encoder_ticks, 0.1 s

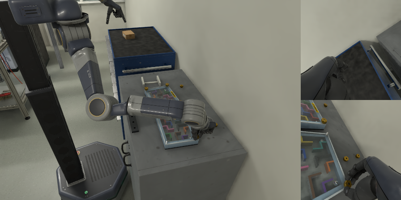R joints 82 54 -52 54 74 -78 -68, 432 -576 52, 0 0 -100, 92 40 0, 10, tips 15 33 124, 23 59 125, 7 57 125, -10 42 56, -22 41 51. L joints 87 93 -65 122 87 -77 30, 402 290 302, 0 0 -100, -99 12 0, 71, tips 15 12 123, 15 -104 124, 6 -44 74, -10 -41 66, -21 -39 60. Torso joints 691. Base. Camera 17 -979 643, 36 72 -60, 90 -45 0
2976,2666,1453,2665,2892,1159,1277,10,15,33,124,23,59,125,7,57,125,-10,42,56,-22,41,51,3041,3103,1304,3437,3043,1171,2390,71,15,12,123,15,-104,124,6,-44,74,-10,-41,66,-21,-39,60,691,0,0,2048

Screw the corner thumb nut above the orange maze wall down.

3013,2636,1431,2741,2847,1208,1405,0,18,62,110,20,41,118,5,44,118,-10,41,57,-21,41,51,3041,3104,1306,3436,3045,1170,2390,71,15,13,123,15,-106,124,6,-44,75,-10,-41,66,-21,-39,60,690,0,0,2048
